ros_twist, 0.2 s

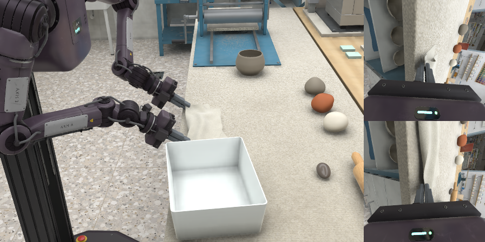R 419 -5 21, 81 15 -57, 56 10 82, 2. L 406 257 19, 82 0 -57, 57 0 82, 3. Camera 516 -1153 721, -8 88 -48, 100 7 -5

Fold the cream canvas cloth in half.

right_twist: {linear: {x: -0.039, y: -0.004, z: -0.003}, angular: {x: 0.01, y: -0.06, z: 0.05}}
right_gripper: {position: 0.000}
left_twist: {linear: {x: -0.045, y: -0.003, z: -0.002}, angular: {x: 0.01, y: -0.08, z: -0.01}}
left_gripper: {position: 0.006}
